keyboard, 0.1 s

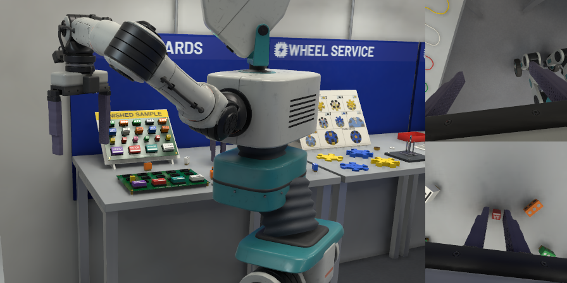R 38 503 1923, 1 100 0, 95 -1 32, 28. L -292 260 1084, 0 100 0, 54 0 84, 128. Base. Camera 529, 1 22 98, 100 -3 0

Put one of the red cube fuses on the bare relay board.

R> x28
